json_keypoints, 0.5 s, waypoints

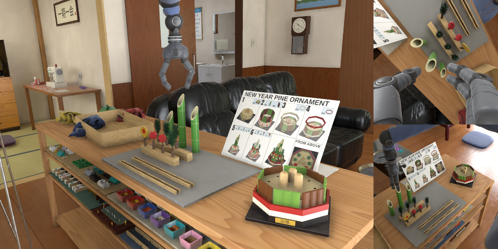R 882 59 303, 0 0 -100, -72 69 0, 60, tips 0 -46 177, 15 36 178, -15 37 178. Camera -20 -967 476, 66 71 -25, 73 -69 -4
{"arm": {"points": [882.3, 58.9, 422.5, 910.7, 31.4, 302.4, 853.0, 86.7, 302.7], "thumb": [0.0, -45.9, 176.9], "index": [15.2, 36.1, 178.5], "middle": [-15.2, 36.9, 178.5]}}

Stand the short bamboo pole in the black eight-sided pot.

{"arm": {"points": [900.5, 139.7, 347.0, 924.3, 117.5, 227.1, 877.2, 162.1, 227.0], "thumb": [0.0, -33.8, 175.6], "index": [15.2, 30.7, 177.5], "middle": [-15.2, 30.9, 177.5]}}
